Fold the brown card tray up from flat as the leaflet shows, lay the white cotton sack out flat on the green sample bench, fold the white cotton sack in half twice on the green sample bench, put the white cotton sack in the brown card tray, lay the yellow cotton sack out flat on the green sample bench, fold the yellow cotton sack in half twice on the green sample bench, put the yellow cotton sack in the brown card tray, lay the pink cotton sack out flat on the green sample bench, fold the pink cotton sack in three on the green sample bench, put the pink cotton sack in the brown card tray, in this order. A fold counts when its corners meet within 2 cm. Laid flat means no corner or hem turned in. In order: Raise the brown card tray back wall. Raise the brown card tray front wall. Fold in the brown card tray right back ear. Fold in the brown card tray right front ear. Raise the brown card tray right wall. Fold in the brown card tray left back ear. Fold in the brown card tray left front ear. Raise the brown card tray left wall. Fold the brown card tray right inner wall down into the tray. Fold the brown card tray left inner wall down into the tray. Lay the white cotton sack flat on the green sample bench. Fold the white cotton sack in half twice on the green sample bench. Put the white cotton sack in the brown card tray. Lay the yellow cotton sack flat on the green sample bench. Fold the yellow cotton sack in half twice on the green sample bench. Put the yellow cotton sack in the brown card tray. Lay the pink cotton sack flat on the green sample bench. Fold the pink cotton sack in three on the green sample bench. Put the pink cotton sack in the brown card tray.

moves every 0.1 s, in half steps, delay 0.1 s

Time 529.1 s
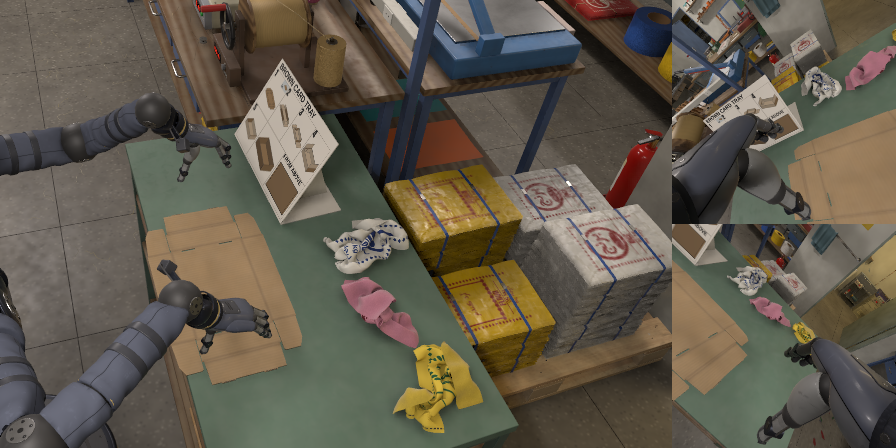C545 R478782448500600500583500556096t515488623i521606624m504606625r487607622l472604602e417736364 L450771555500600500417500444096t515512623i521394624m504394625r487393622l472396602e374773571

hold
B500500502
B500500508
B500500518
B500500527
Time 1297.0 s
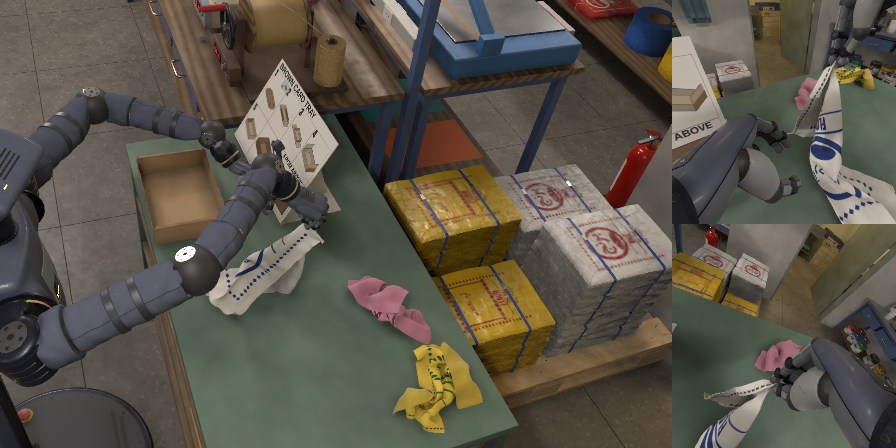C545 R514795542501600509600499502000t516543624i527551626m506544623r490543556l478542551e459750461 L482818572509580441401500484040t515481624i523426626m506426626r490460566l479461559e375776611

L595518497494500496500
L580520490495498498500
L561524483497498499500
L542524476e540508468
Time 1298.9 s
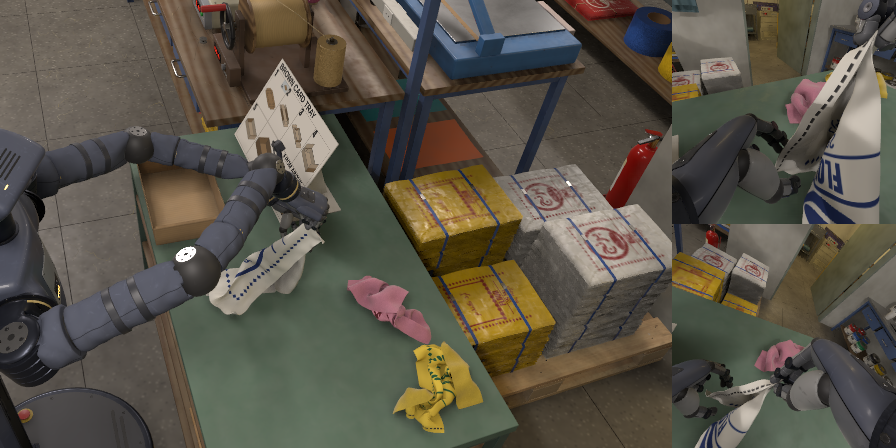C545 R514795541500600509600499502000t516543624i527551626m506544623r490543556l478542551e459750461 L510836558510577437401500484040t515481624i523426626m506426626r490460566l479461559e402789592

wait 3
Lt500494500i500506500m500506500
hold
Li500507500m500506500
Lt500496500i500507500m500506500
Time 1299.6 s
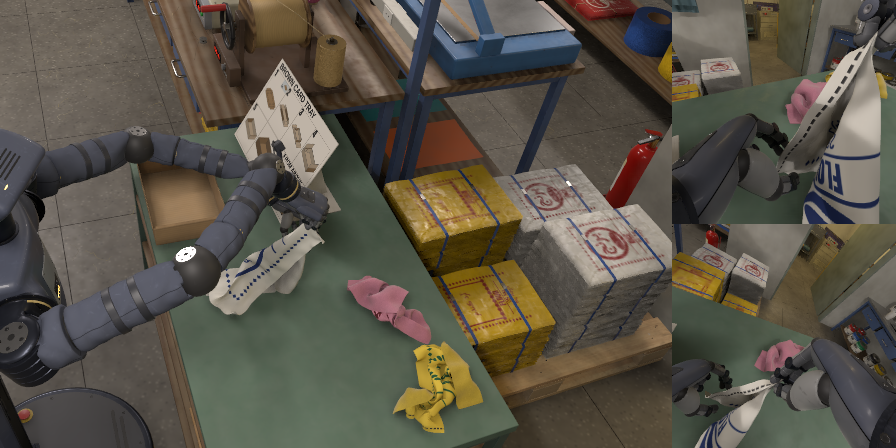C545 R514795541500600509600499502000t516543624i527551626m506544623r490543556l478542551e459750461 L510835558510577437401500484030t515476624i523431626m506431626r490460566l479461559e402789592

Lt500496500i500507500m500506500
Lt500496500i500507500m500506500
Lt500495500i500507500m500506500
Lt500495500i500507500m500506500
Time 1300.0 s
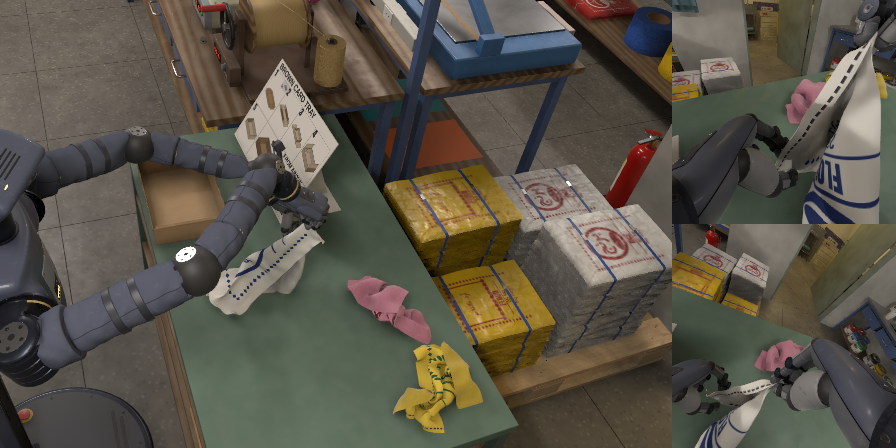C545 R514795541500600509600499502000t516543624i527551626m506544623r490543556l478542551e459750461 L510835558510577437401500484019t515472625i523438626m506437626r490460566l479461559e402789592

Lt500495500i500507500m500506500
Lt500495500i500507500m500506500
Lt500495500i500507499m500506500
Lt500495500i500507498m500506499
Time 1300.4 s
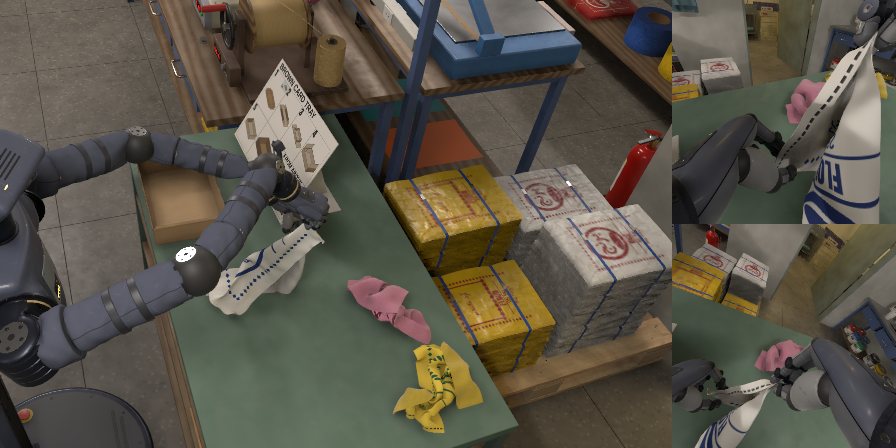C545 R514795541500600509600499502000t516543624i527551626m506544623r490543556l478542551e459750461 L510835558510577437401500484004t515465625i524448626m506446626r490460566l479461559e402789592

Lt500495500m500506500
Lt500494500m500505500
Lt500492499
Lt500493499i499501500
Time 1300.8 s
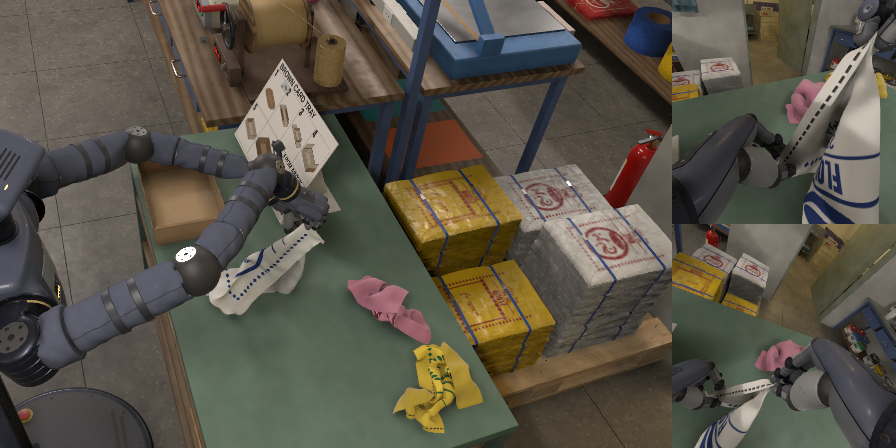C545 R514795541500600509600499502000t516543624i527551626m506544623r490543556l478542551e459750461 L510835558510577437401500484000t515463626i525451625m507450627r490460566l479461559e402789592

Lt501486495i498505498m499508496r500500498l500500499
Lt502477491i496510496m498512493r500500497l500500497
Lt503471488i496512495m498514492r500500497
Lt503471488r500500497l500500497
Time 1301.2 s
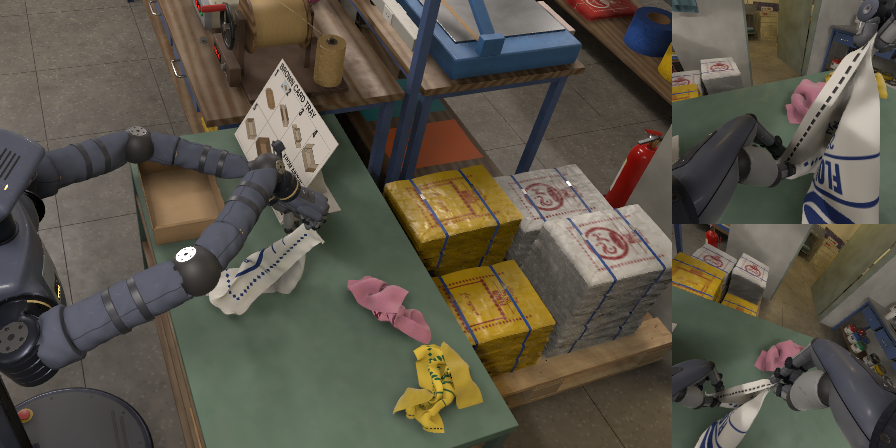C545 R514795541500600509600499502000t516543624i527551626m506544623r490543556l478542551e459750461 L510835558510577437401500484000t515463626i523452625m508451627r490460564l479461558e402789592

Lr500500497
Lr500500497l501499498
Lm498513492r500500497l501499498
R501496493501498502500 L497492499503500501500l500499498
R503492479501492502500 L496474497507500501500r500499497l500500498
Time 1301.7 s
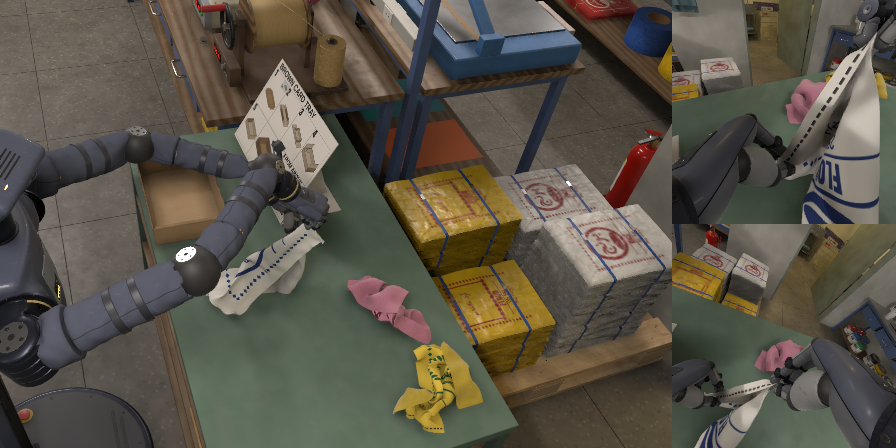C545 R514795541500600509600499502000t516543624i527551626m506544623r490543556l478542551e459750461 L510835558510577437401500484000t514462625i524453625m507451626r490460560l479460554e402789592

R505484461503484501500 L493452495513498503500l500500498
R508478444504478500500 L490432489520498503500l500499498e495422512
R508474433504474500500 L487422488524498503500r499499499
R508474431505472502500 L486420489525496505500
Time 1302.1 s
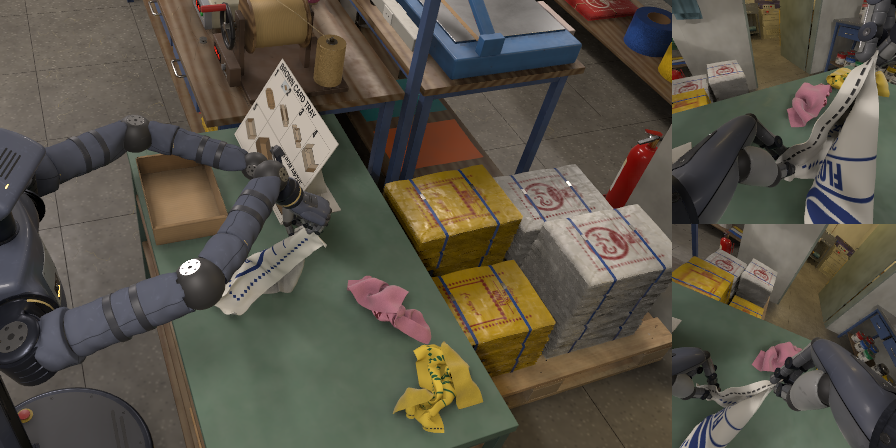C545 R515792534499599510599500513000t516543624i527551626m506544623r490543556l478542551e463748449 L509826558510582444402500483000t514462625i524453625m506452626r490459557l479459552e402779595

R507480438505474502500 L484422490523496506500r500499499
R502486447503476501500 L483422489523498506500r500499499
R496490457501480502500 L480424483525498505500e495422485
R492494462501484502500e499498453 L477424481525498505500r500499499
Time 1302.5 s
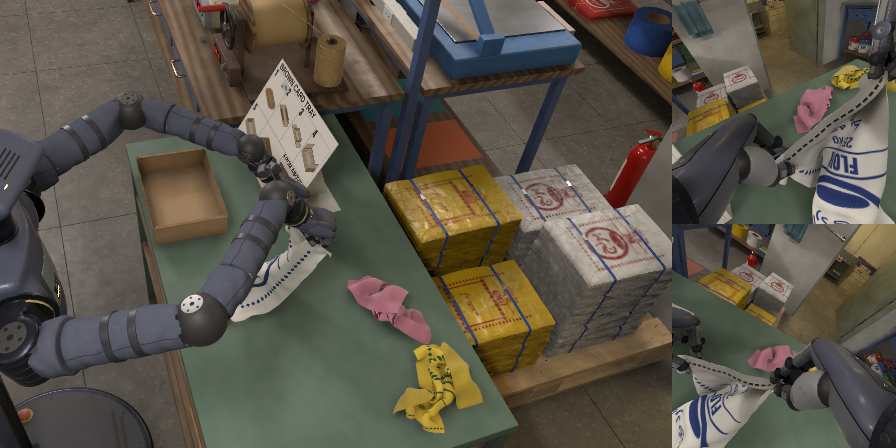C545 R517788521496599513595499532000t516543624i527551626m506544623r490543556l478542551e466748431 L505810556508591460402500480000t514462625i524453625m506452626r490458556l478458551e400762594

R491494464500484500500 L475424481523498506500
R489494465500484500500 L475426481523498506500
R492496471500486500500 L478436484523498506500
R495498478500488500500 L483450489518498504500
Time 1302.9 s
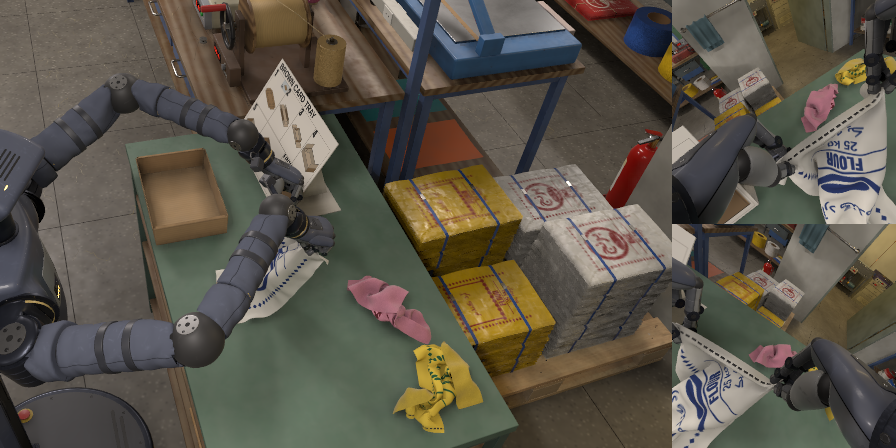C545 R514787513495599513590499544000t516543624i527551626m506544623r490543556l478542551e466749421 L500793552505597477402500478000t514462625i524453625m506452626r490457556l478458551e399747590

R497500486 L489468492511498503500
R499500494498498501500
L499498503
hold
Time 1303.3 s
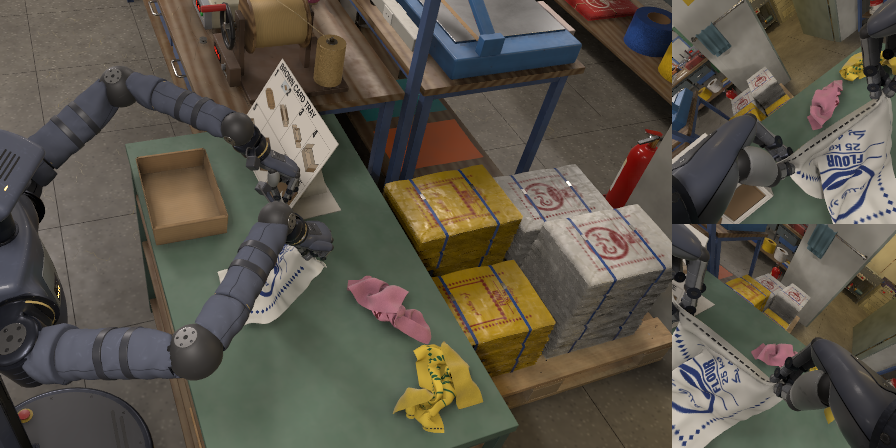C545 R513786509494599512587499549000t516543624i527551626m506544623r490543556l478542551e465749417 L497786550503599487403500477000t514462625i525452625m506452626r490457556l478458551e399741587

hold
R501500497
hold
R504508500504500503500 L503498501
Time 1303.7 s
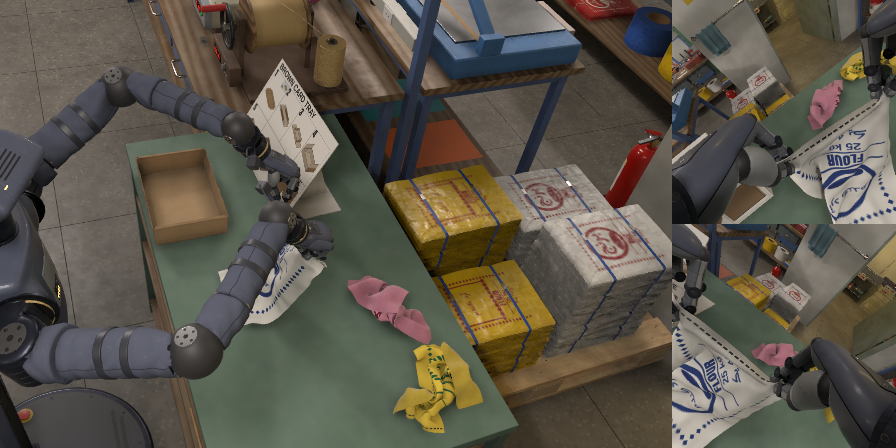C545 R513786510494599512587500549000t516543624i527551626m506544623r490543556l478542551e465749417 L497786551503599487403500477000t514462625i525452625m506452626r490457556l478458551e399741587

R510520502510500506500 L508494498500496500500
R519538502519500511500 L517488494503492501500
R527554504526502516500 L526482489503490501500
R529566508531502518500 L530480485503488501500
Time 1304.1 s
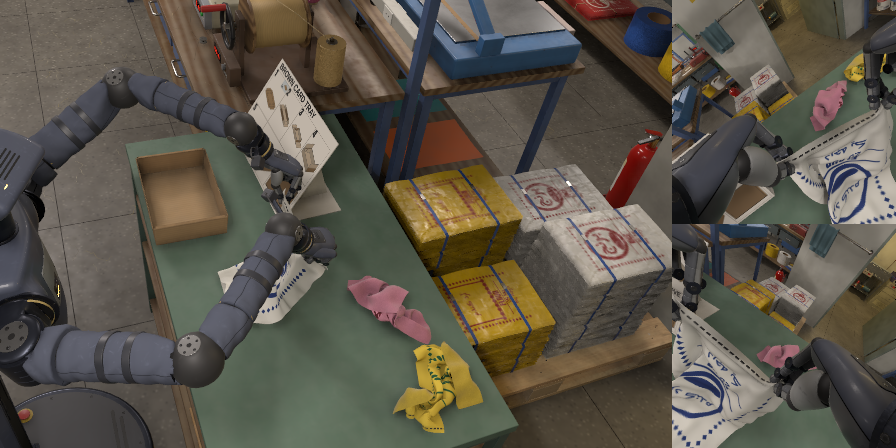C545 R515792511488597522587500549000t516543624i527551626m506544623r490543556l478542551e466754415 L500784550503599488404500473000t514462625i525452625m506452626r490457556l478458551e401740584

R527572513532500519500e509564487 L530484485503486501500e527484457
R521576519532500519500 L532492484504484500500
R518576522533502517500 L532498479504484500500
R514572520529502517500 L528504479503486501500
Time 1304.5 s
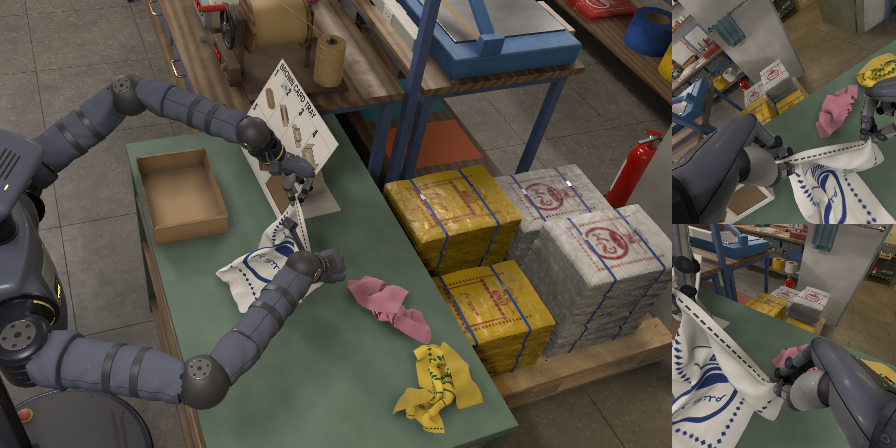C545 R520806515475586544587500549000t516543624i527551626m506544623r490543556l478542551e469767413 L507782546504600491407500462000t514462625i525452625m506452626r490457556l478458551e407737575

R513558516522500513500 L523502484500490500500
R507540510515500508500 L513500491500492500500
R502520504
L498496501
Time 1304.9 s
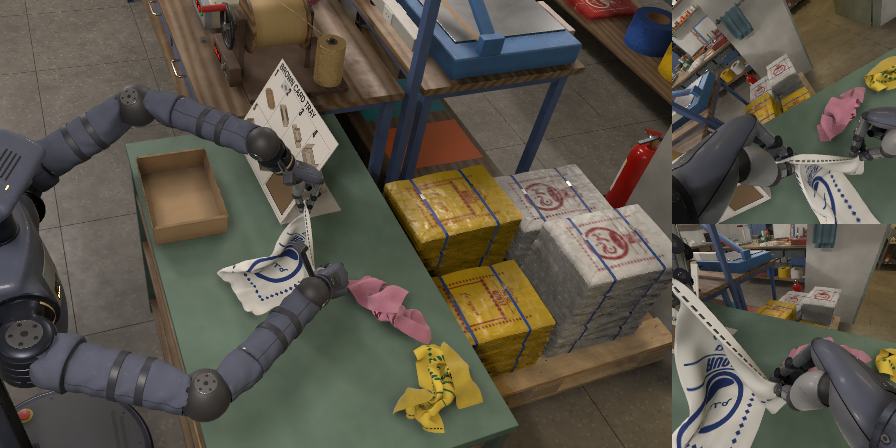C545 R522816519468576556587500549000t516543624i527551626m506544623r490543556l478542551e469780414 L511783543503600492410499456000t514462625i525452625m506452626r490457556l478458551e412738568

R500504500
hold
R500500500500500500500
hold
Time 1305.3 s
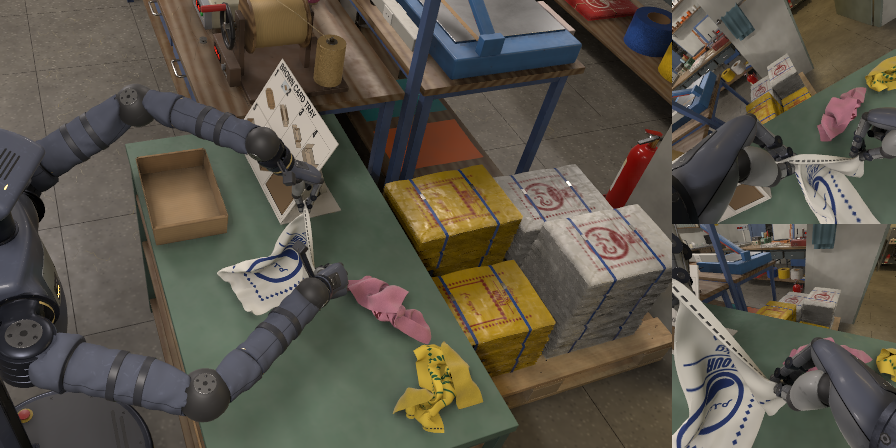C545 R522816519469576556587499549000t516543624i527551626m506544623r490543556l478542551e469781414 L511783543504600492410500455000t514462625i525452625m506452626r490457556l478458551e412738567

hold
hold
R500500500
hold
L500498500
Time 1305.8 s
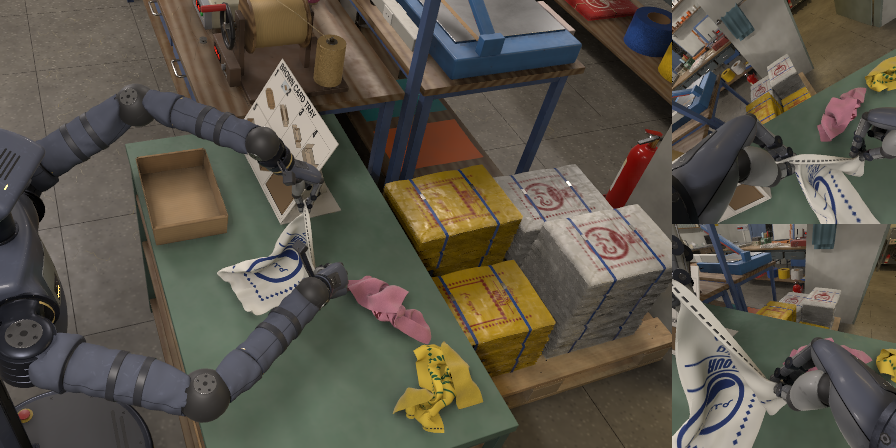C545 R522815519469576557587499549000t516543624i527551626m506544623r490543556l478542551e469781414 L511783543504600492410500456000t514462625i525452625m506452626r490457556l478458551e412738567

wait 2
Rt501517493i495490496m499497498r500500501l500500501
Rt500500498i498502499m501511501r500499502l501499503
Rt499481501i498519501m501523503r500498505l501498507
Rt499473501i499522500m501531503r500498508l500498505
Rt499474501i499520499m500524502
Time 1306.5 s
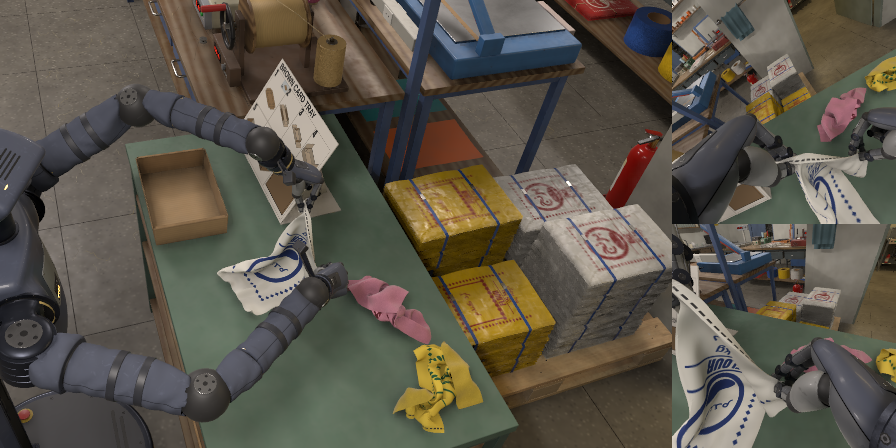C545 R522815519469576556587500549000t516540623i526557626m506553623r490542558l479540554e469781414 L511783543504600492410500456000t514462625i525452625m506452626r490457556l478458551e412738567

Rt500488500i498511499r500499505l500500502
Ri499504499r500500502
Ri499501500r500500501
Rl501500501
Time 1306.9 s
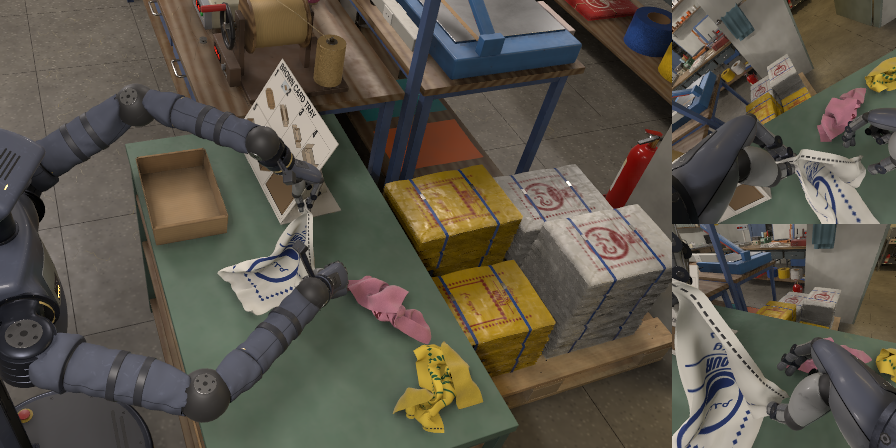C545 R522815519469576556587500549045t515516624i524577626m507577625r490540566l478539558e469781414 L511782543504600492410500456000t514462625i525452625m506452626r490457556l478458551e412738567

hold
hold
hold
hold
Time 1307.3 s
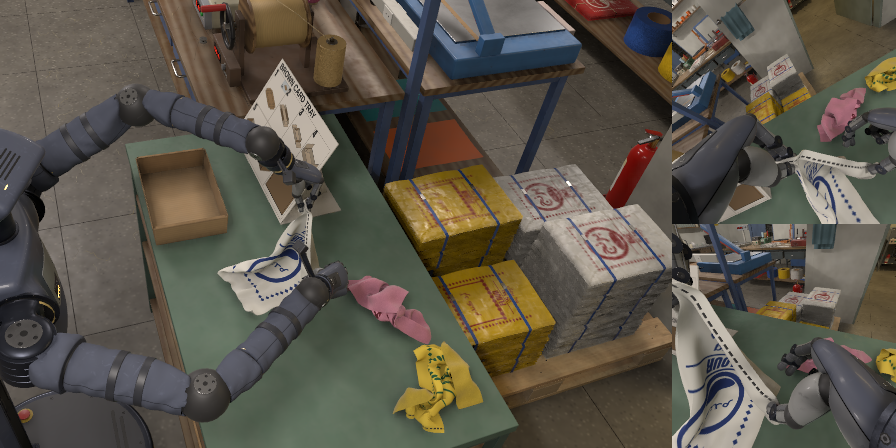C545 R522815519469576556587499549046t515516624i524577626m506577625r490541566l479539559e469781414 L511782543504600492410500456000t514462625i525452625m506452626r490457556l478458551e412738567

hold
R502498495
R505496488
R511490478498500501500
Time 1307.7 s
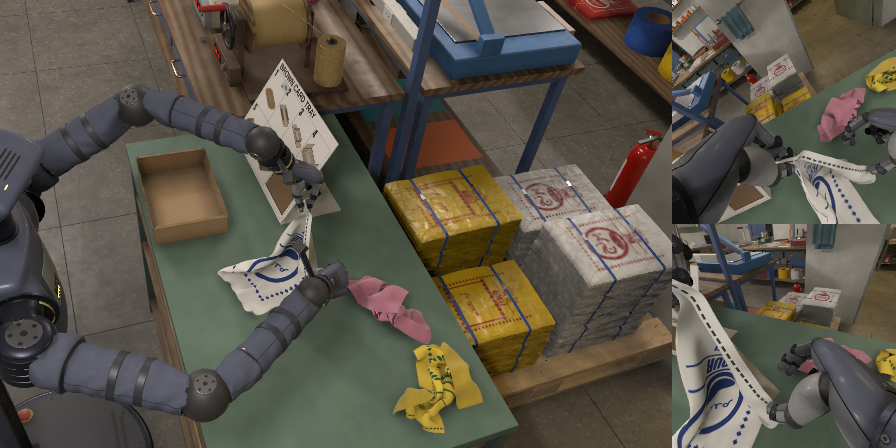C545 R522815518469576556587499549046t515516624i524577626m506577625r490541566l479539559e469781414 L511782543504600492410500456000t514462625i525452625m506452626r490457556l478458551e412738568

R518480469
R519470463
R518468461
R516472465
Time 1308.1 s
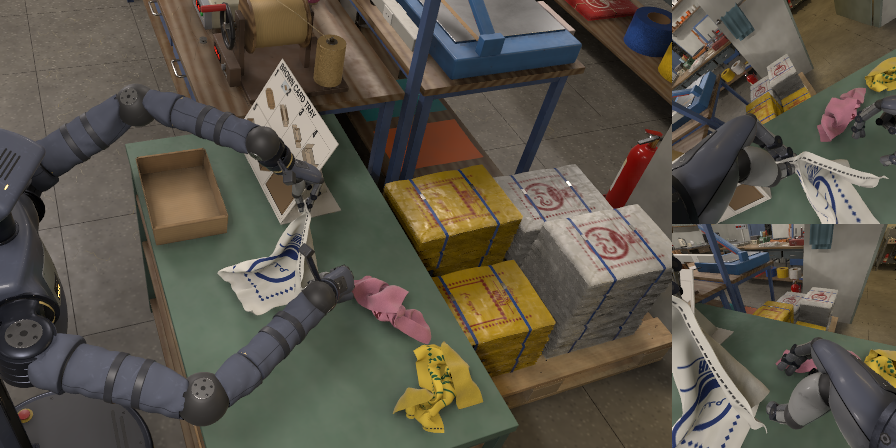C545 R525811512468577556587500549046t515516624i524577626m506577625r490541566l479539559e468780411 L511782543504600492410500456000t514462625i525452625m506452626r490457556l478458551e412738568

R513478473
R508486485
hold
hold
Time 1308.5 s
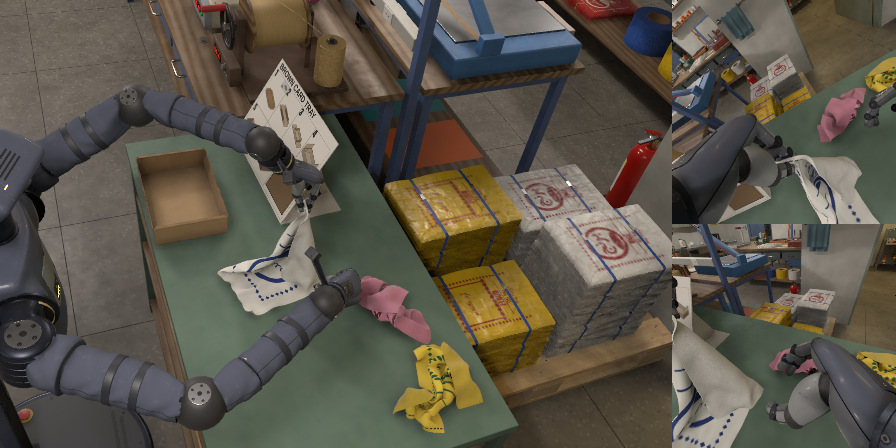C545 R528807506468577556587500549046t515516624i524577626m506577625r490541566l479539559e468778409 L511782543504600492410500456000t514462625i525452625m506452626r490457556l478458551e412738567

hold
hold
hold
hold
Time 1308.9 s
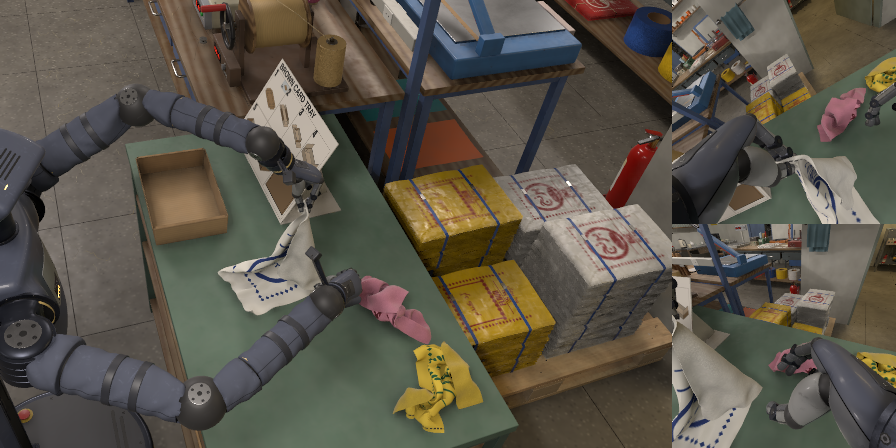C545 R528806506468577556587500549046t515516624i524577626m506577625r490541566l479539559e468778409 L511782543504600492410500456000t514462625i525452625m506452626r490457556l478458551e412738567

hold
hold
hold
hold
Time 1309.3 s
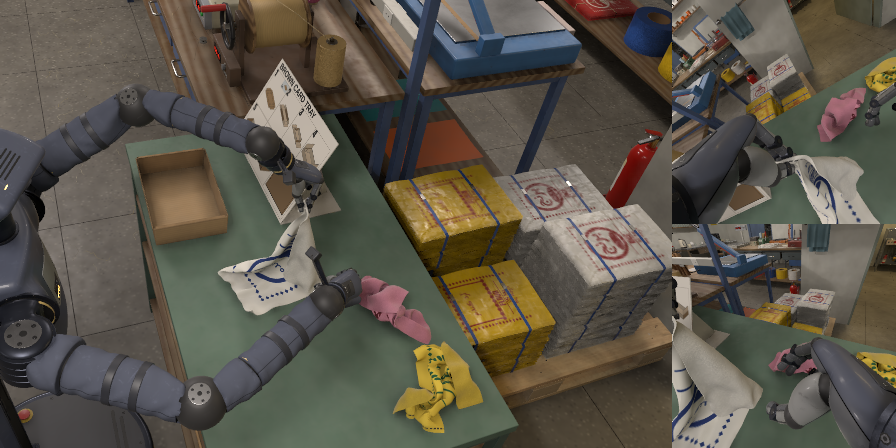C545 R528807506468577556587500549046t515516624i524577626m506577625r490541566l479539559e468778409 L511782543504600492410500456000t514462625i525452625m506452626r490457556l478458551e412738567

hold
hold
hold
hold
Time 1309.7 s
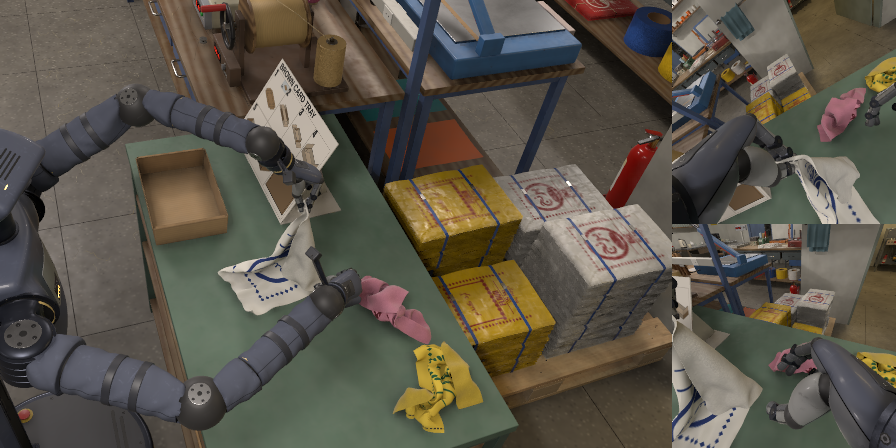C545 R528807506468577556587500549046t515516624i524577626m506577625r490541566l479539559e468778409 L511782543504600492410500456000t514462625i525452625m506452626r490457556l478458551e412738567

hold
hold
hold
hold
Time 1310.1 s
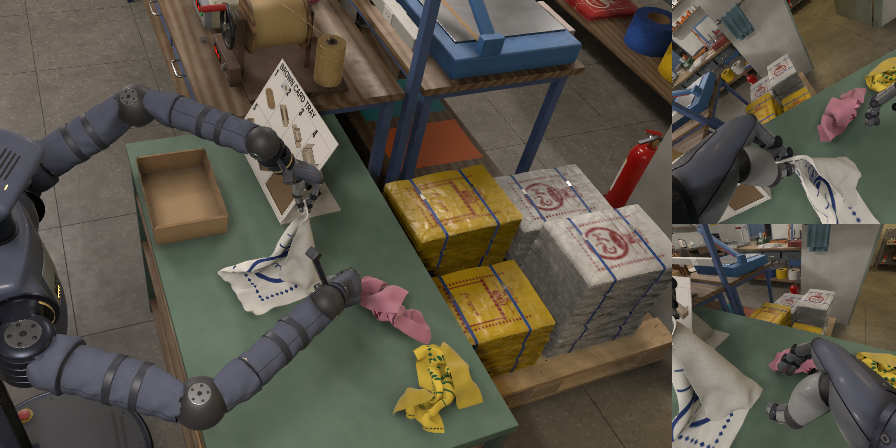C545 R528807506468577556587500549046t515516624i524577626m506577625r490541566l479539559e468778409 L511782543504600492410500456000t514462625i525452625m506452626r490457556l478458551e412738567

hold
hold
hold
hold
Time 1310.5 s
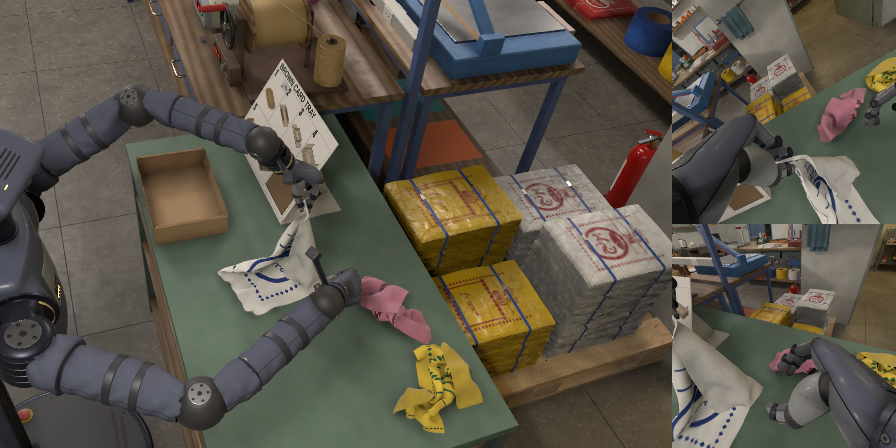C545 R528807506468577556587500549046t515516624i524577626m506577625r490541566l479539559e468778409 L511782543504600492410500456000t514462625i525452625m506452626r490457556l478458551e412738567

hold
hold
R497500490499498498500 L484482495502506499500
R494500479496496497500 L467462488504512498500
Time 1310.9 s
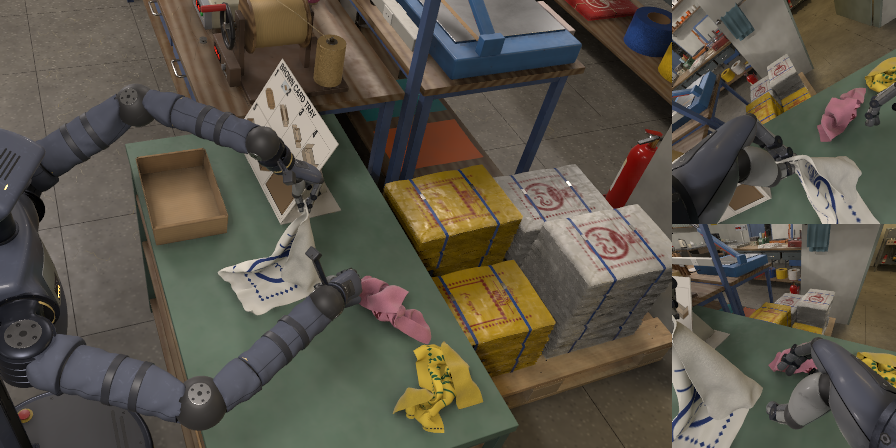C545 R528807506468577556587500549046t515516624i524577626m506577625r490541566l479539559e468778409 L511782543504600492410500456000t514462625i525452625m506452626r490457556l478458551e412738567

R487498466496494497500 L447440480505518497500
R482496460495490496500 L434426473508524498500
R484498455494488496500e490492467 L429418471508526498500e450452521
R484498456494488496500 L429420471509526500500
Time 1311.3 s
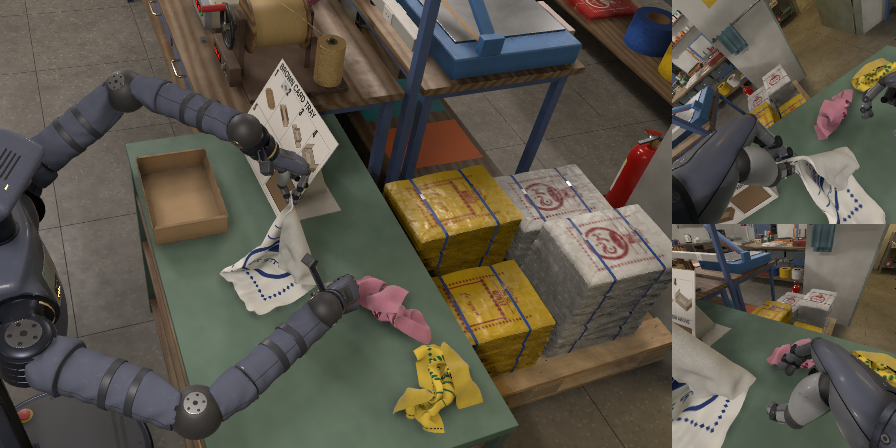C545 R526807499468579552585499553046t515516624i524577626m506577625r490541566l479539559e466779403 L501771539505600496405503468000t514462625i525453625m506452626r490457556l478458551e405731573

R483498462494486496500 L432428472511532499500
R478500466492484497500 L435436470510538497500
R475500472491482500500 L440446470512544496500
R470498477491478500500 L444454470512550496500e467494524
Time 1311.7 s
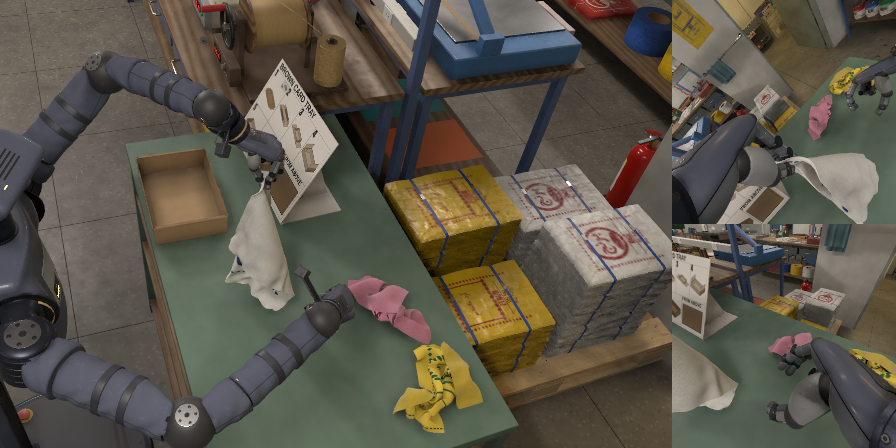C545 R522806490465582544579500562046t515516624i524577626m506577625r490541566l479539559e464777397 L486755533506600502401507491000t514462625i524453625m506452626r490457556l478458551e394724577

R469498478493476499500 L446458469511554495500e471498522
R470498477493478499500 L444458470512554494500
R469498478491478500500 L443458468513552495500
R469500478491478500500 L446460469512552496500
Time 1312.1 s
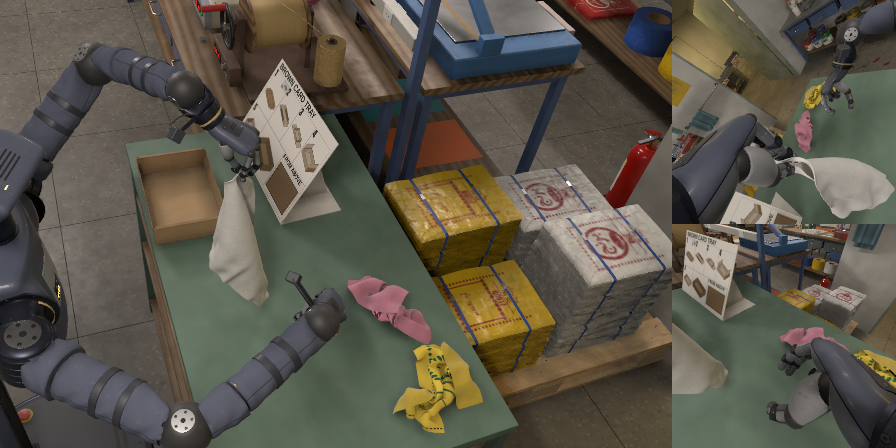C545 R516807486460585535569503572045t515516624i524577626m506577625r490541566l479539559e463777395 L476747527512599507404510526000t513462625i524453625m506452626r490457556l478458551e388723582

R475500481494480501500 L452466473511552495500
R482500487496484502500 L461474477508552494500
R490500494496492502500 L474488484505554493500e505520518
L484496490504554491500
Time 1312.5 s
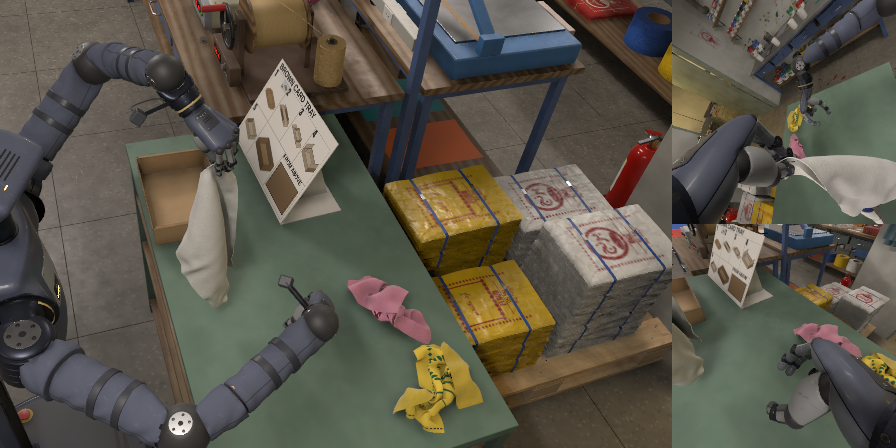C545 R509806481455586523556508582045t515517624i524577626m506577625r490541566l479539559e463777394 L464738521521597510425510565000t513462625i524453624m506451626r490457556l478458551e387726586

R498500501 L487500491504554491500
L488502490503554492500
L488502490503552492500
L488500490504552491500
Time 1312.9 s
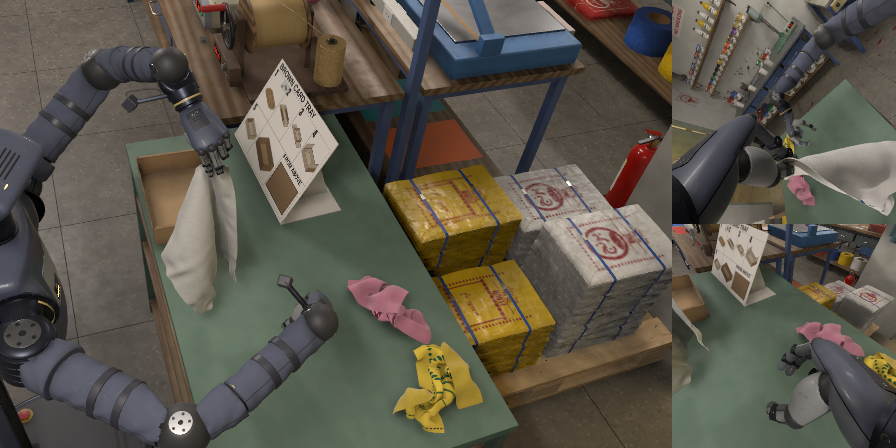C545 R509806480454586521556509583045t515517624i524577626m506577625r490541566l479539559e463777394 L461737518531595502458512590000t513462625i524454624m506451626r490457556l478458551e390732589

L488500490504554491500e528522493
L491500491504552494500e526518489
L492500493504542494500
L493500495502530495500
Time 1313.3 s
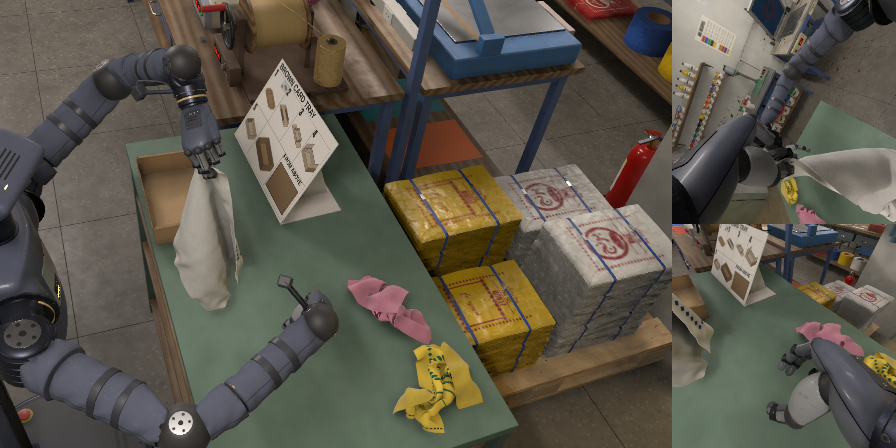C545 R509806480454586522556509583045t515517624i524577626m506577625r490541566l479539559e463777394 L459737516536593491497510599000t513462625i524454624m506451626r490457556l478458551e396738588

L496502497501516497500
hold
hold
hold
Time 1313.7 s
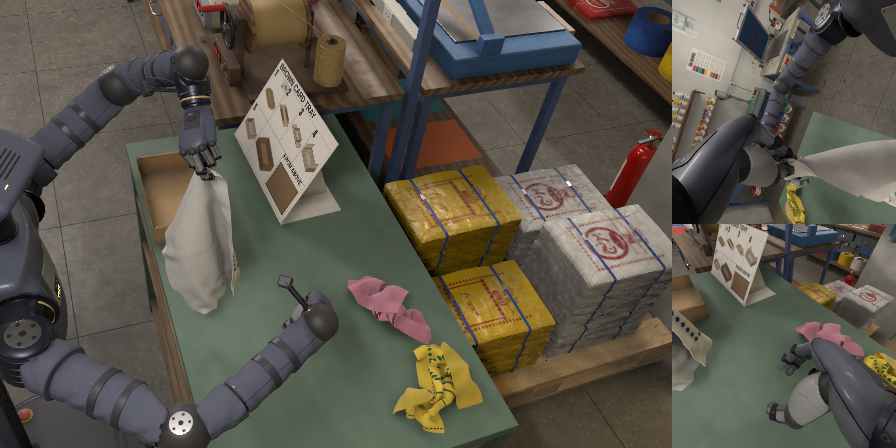C545 R509806480454586522556509583045t515517624i524577626m506577625r490541566l479539559e463777394 L458737515537592487512509599000t513462625i524454624m506451626r490457556l478458551e399740587

hold
hold
hold
hold
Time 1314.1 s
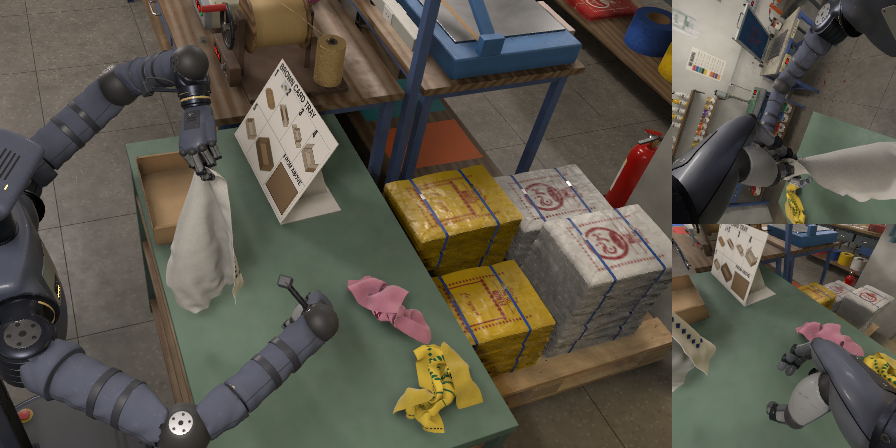C545 R509806480454586522556509583045t515517624i524577626m506577625r490541566l479539559e463777394 L458737515536592487511509599000t513462625i524454624m506451626r490457556l478458551e399740587

hold
hold
hold
hold
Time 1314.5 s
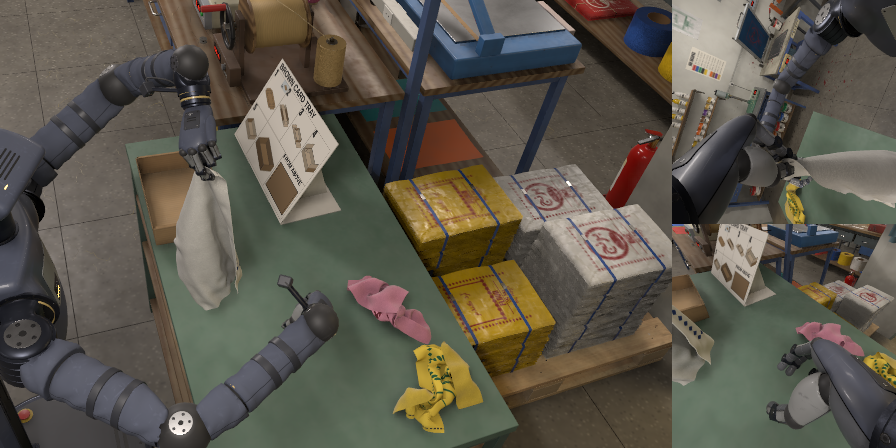C545 R509806480454586522556509583045t515517624i524577626m506577625r490541566l479539559e463777394 L458737515536592487511509599000t513462625i524454624m506451626r490457556l478458551e399740587

hold
hold
hold
hold
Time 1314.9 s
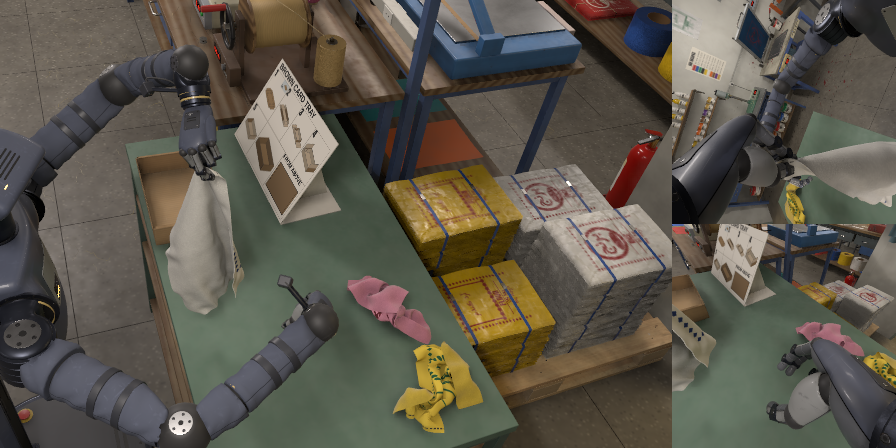C545 R509806480454586522556509583045t515517624i524577626m506577625r490541566l479539559e463777394 L458737515536592487511509599000t513462625i524454624m506451626r490457556l478458551e399740587

hold
hold
hold
R504500498500498500500 L499502476
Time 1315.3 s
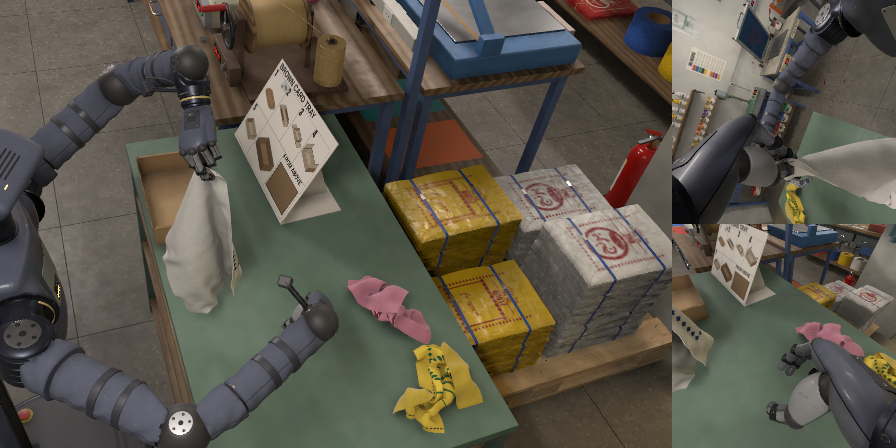C545 R509806480454586522556509583045t515517624i524577626m506577625r490541566l479539559e463777394 L458737515536592487511509599000t513462625i524454624m506451626r490457556l478458551e399740587

R510500497500494500500 L499506449
R515500495500492500500 L499508420
R518500491500490500500 L503510400e525480456
R520500490500488500500 L503510391e528476445
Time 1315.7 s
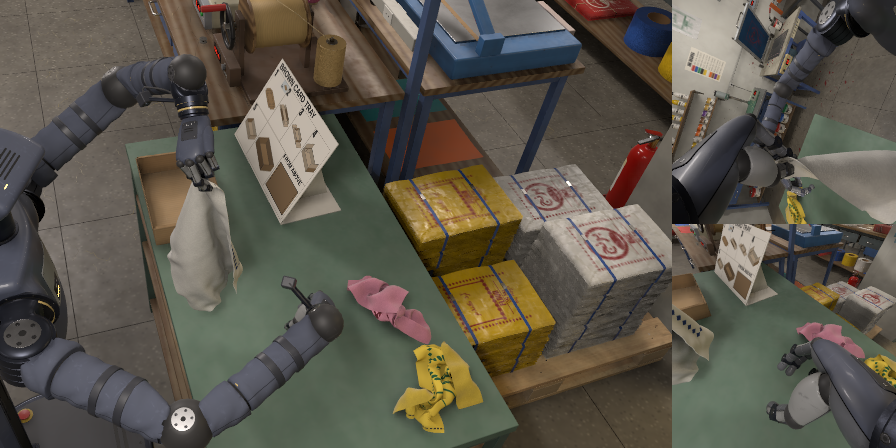C545 R511806480453586520553509585045t515517624i524577626m506577625r490541566l479539559e464777396 L458739505536592487511509599000t513462625i524454624m506451626r490457556l478458551e402738582

R521498492500490500500 L501514396e528482445
R515498495499492498500 L502534425e523498466
R508500498499494498500 L505556461e517518494
R505500504500496500500 L510578502e509538522
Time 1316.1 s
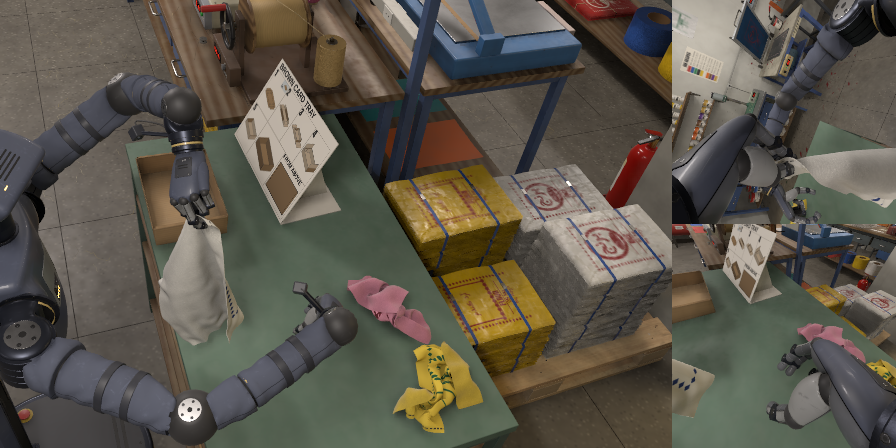C545 R515806477452586516546509588045t515517624i524577626m506577625r490541566l479539559e466777401 L458743483536592488511508599000t513462625i524454624m506451626r490457556l478458551e407735572

R503502514500496500500 L513590529e502550539
R500506531497492499500 L516582548e495554547
R499510546496486497500 L518568558e490550546
R500512556496482497500 L519560564e488548542
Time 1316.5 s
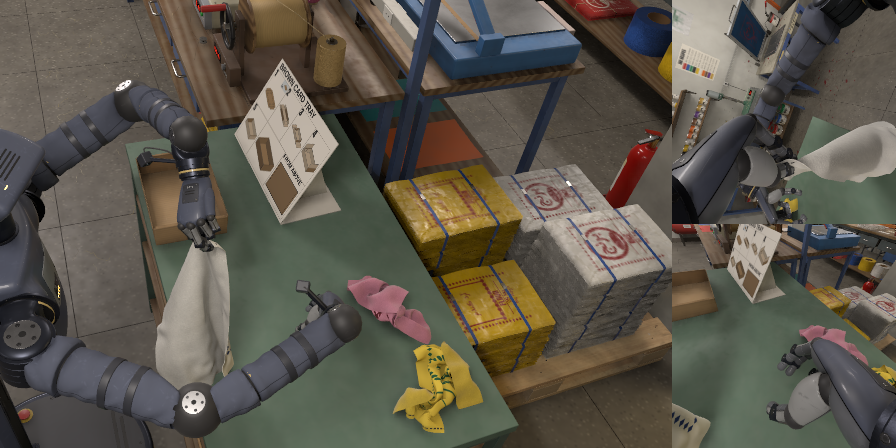C545 R516807480452586514542509590045t515517624i524577626m506577625r490541566l479539559e467776406 L461761487536592487511509599000t513462625i524454624m506451626r490457556l478458551e408744579

R500512558495482498500 L520556566e486546539
R497512560495484498500 L521550568e482540536
R494512559496486497500 L520544571e480538535
R491512556496486497500 L518532571e481532530
